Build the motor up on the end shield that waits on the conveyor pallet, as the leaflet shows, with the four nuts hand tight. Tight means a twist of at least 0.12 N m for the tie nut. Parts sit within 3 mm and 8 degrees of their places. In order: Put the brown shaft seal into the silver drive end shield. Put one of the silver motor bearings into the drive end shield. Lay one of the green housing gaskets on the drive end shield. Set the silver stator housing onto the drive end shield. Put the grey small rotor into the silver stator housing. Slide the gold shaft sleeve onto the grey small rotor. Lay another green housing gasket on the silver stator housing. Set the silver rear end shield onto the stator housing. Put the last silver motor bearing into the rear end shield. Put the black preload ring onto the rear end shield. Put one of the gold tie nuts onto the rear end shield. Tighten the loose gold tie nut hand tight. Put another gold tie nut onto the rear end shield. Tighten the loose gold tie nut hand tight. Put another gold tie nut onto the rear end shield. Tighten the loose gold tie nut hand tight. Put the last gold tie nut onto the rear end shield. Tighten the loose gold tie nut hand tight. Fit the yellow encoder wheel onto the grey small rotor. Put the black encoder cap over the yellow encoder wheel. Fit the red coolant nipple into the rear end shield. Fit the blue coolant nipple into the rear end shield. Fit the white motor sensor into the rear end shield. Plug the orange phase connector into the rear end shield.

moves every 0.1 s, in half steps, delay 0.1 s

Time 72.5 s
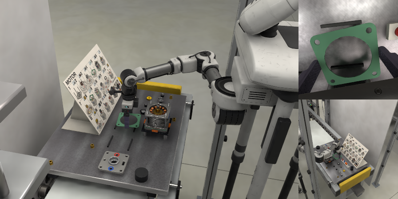C533 R486728555500600500509500600107e573661578

R514392497
R521394496500502500500
R530396493500504500500e528456494
R538398493499504499500
R556410488499506499500
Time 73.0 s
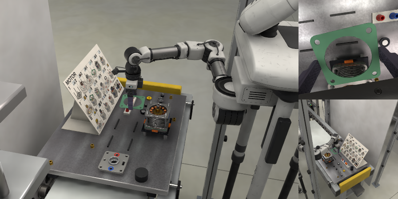C533 R492701554499600500511500599107e578647577

R575426481500506497500
R589460475501508499500
R592494475500510500500
R586532478499510499500
R572554481499506499500
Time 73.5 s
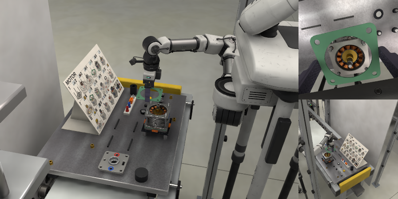C533 R514690548500600501519499598107e601641573

R544562487499504499500
R518552493
R504532499
hold
hold
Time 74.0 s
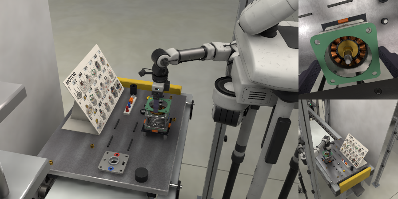C533 R520701547500600500520500598107e606646573

hold
R500508500
R499514501
R499520501
R499522499
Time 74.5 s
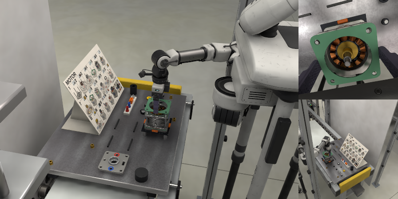C533 R520703547500600500520500598107e606647573

R500528500
R499532501
hold
hold
hold
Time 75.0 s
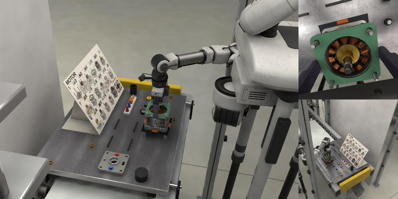C533 R520707547500600500520500598107e606649573

R500500503500500500514
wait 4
R500500500
hold
hold
R499470499
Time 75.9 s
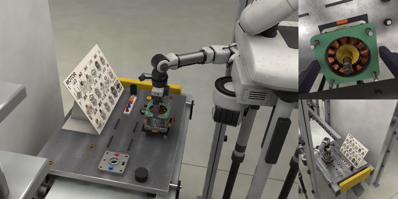C533 R520707547500600500520500598110e606649573

R496442493
R483432477
R467444459
R449470438
R436496423
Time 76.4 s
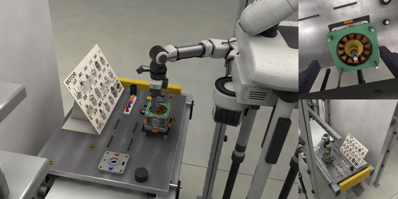C533 R515694541500600500520500598110e597640574

R430514417
R432526418
R434534418
R437538418e391506491
R437544421e390514484
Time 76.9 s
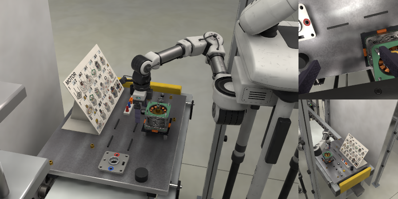C533 R498699520501600500520500598110e567637573

R437548421e392516478
R439552423e394520471
R442554425
R444558431
R450560437
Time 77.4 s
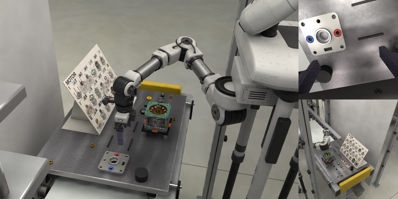C533 R482713499501600500520500598110e539643565

R463556452
R476548468500502503500
R487528485
hold
hold
